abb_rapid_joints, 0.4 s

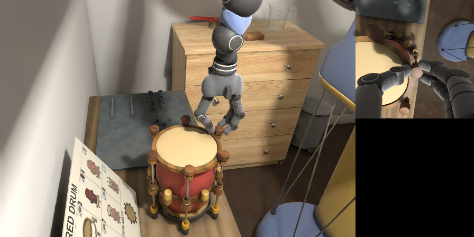R joints 118 15 -118 117 -60 15 9, 621 36 272, -1 0 -100, -100 -2 1, 15, tips 0 -19 175, 15 16 177, -15 22 178. Torso joints 742. Base. Camera 889 672 782, -19 -79 -58, -98 21 3
MoveAbsJ [117.5,14.5,-118.2,117.1,-59.8,15.0,9.0], vmax, fine, tool0;
g_MoveTo 15.3;
Set_thumb [0.0,-18.6,175.5];
Set_index [15.2,16.3,176.7];
Set_middle [-15.2,22.3,178.1];
Set_torso [741.8];
Set_base [0.0,0.0,0.0];

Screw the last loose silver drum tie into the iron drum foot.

MoveAbsJ [114.5,16.0,-114.4,117.3,-63.8,13.1,54.1], vmax, fine, tool0;
g_MoveTo 0.4;
Set_thumb [0.0,-10.4,172.8];
Set_index [15.2,10.6,174.7];
Set_middle [-15.2,12.0,174.8];
